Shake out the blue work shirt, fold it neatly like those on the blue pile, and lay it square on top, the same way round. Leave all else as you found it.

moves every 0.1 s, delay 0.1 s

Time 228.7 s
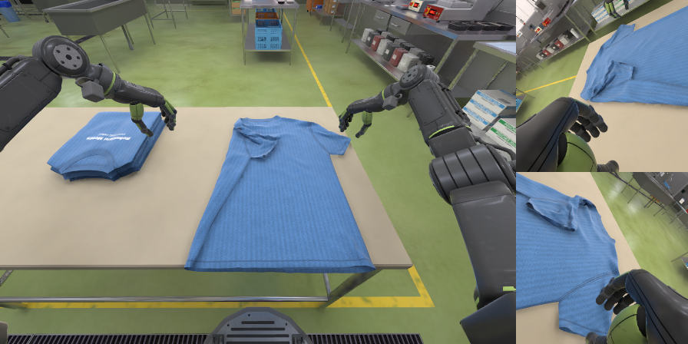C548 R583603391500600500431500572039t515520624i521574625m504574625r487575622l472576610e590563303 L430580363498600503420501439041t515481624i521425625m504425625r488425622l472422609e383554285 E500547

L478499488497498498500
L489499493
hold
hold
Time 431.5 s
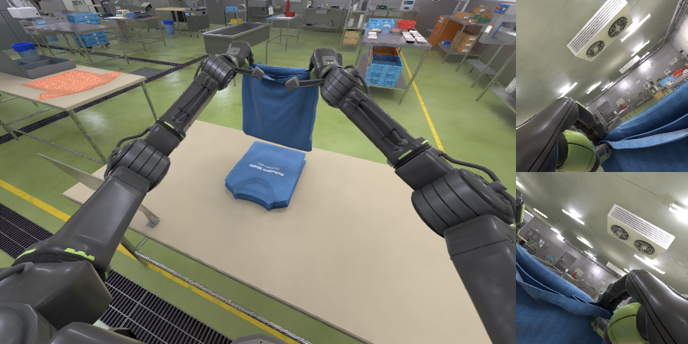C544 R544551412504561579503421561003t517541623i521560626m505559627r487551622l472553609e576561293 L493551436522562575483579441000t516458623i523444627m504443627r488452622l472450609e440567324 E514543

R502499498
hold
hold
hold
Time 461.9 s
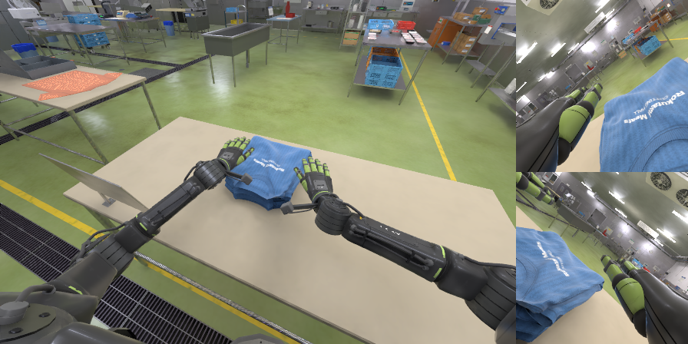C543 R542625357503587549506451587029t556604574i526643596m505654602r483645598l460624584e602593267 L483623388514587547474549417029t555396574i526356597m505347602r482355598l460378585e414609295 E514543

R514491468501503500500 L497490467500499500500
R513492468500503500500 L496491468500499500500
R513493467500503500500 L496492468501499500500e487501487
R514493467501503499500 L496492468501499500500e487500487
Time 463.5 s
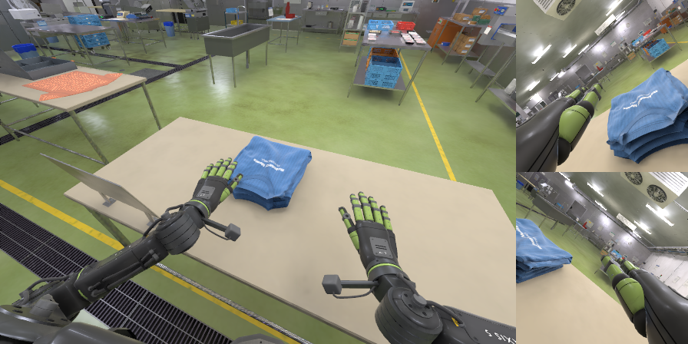C543 R560617312511585552518447583029t556604574i526643596m505654602r483645598l460624584e622589237 L476614345513585551479553418029t555396574i526356597m505347602r482355598l460378585e398612272 E514543

hold
hold
hold
hold
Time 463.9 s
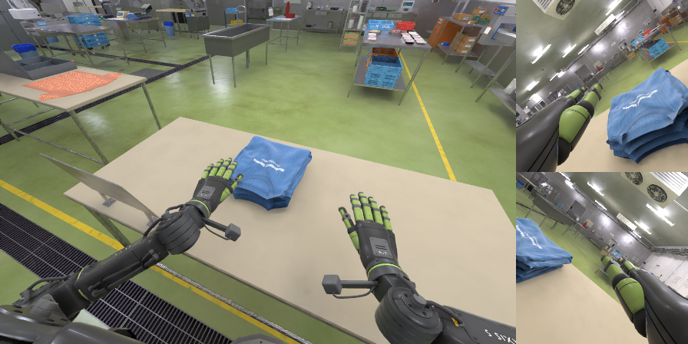C543 R560617312511585552518447583029t556604574i526643596m505654602r483645598l460624584e622589237 L476614345513585551479553418029t555396574i526356597m505347602r482355598l460378585e398612272 E514543

hold
hold
hold
R500499499
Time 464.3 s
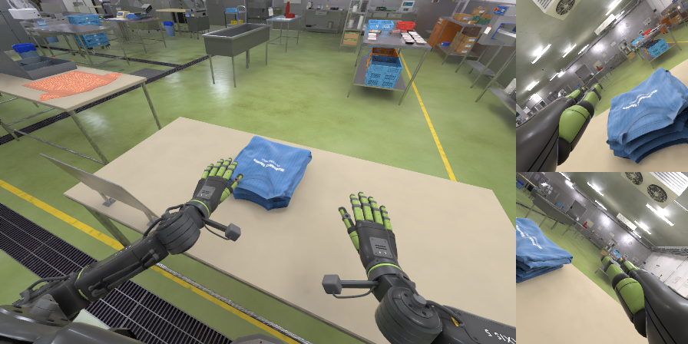C543 R560617312511585552518447583029t556604574i526643596m505654602r483645598l460624584e622589237 L476614345513585551479553418029t555396574i526356597m505347602r482355598l460378585e398612272 E514543

done
